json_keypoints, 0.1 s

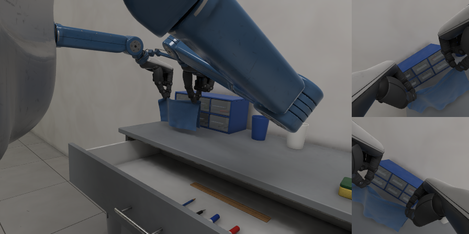R 767 -452 317, 22 -8 -97, 69 -69 22, 0, tips 22 59 174, 25 78 176, 9 64 89, -14 61 79, -31 59 72. L 898 -327 318, 9 -23 -97, -69 69 -23, 0, tips 22 -55 177, 24 -71 178, 9 -64 89, -14 -61 79, -31 -59 72. Camera -266 -347 449, 98 -2 -20, -1 -100 5
{"right": {"points": [739.8, -442.1, 433.7, 759.7, -445.3, 315.0, 773.5, -459.1, 319.4], "thumb": [21.8, 58.9, 174.2], "index": [25.5, 77.7, 176.3], "middle": [9.2, 63.9, 88.9], "ring": [-14.2, 61.2, 79.3], "little": [-31.2, 59.4, 72.2]}, "left": {"points": [886.6, -299.6, 433.9, 890.7, -319.9, 315.3, 904.5, -333.7, 319.8], "thumb": [21.7, -54.9, 176.7], "index": [24.1, -71.2, 177.9], "middle": [9.1, -64.1, 88.7], "ring": [-14.2, -60.7, 79.4], "little": [-31.1, -59.2, 72.0]}}

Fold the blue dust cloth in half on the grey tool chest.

{"right": {"points": [744.7, -446.0, 430.5, 766.2, -450.1, 312.1, 780.0, -463.8, 316.8], "thumb": [25.3, 87.4, 161.8], "index": [28.3, 49.4, 162.8], "middle": [9.2, 64.0, 88.9], "ring": [-14.3, 61.2, 79.1], "little": [-30.4, 59.0, 72.0]}, "left": {"points": [891.5, -303.0, 430.9, 897.4, -325.2, 312.7, 911.5, -339.2, 317.8], "thumb": [26.0, -92.3, 159.9], "index": [31.0, -34.4, 159.2], "middle": [9.2, -63.8, 89.1], "ring": [-14.8, -60.4, 79.6], "little": [-30.5, -59.2, 72.0]}}
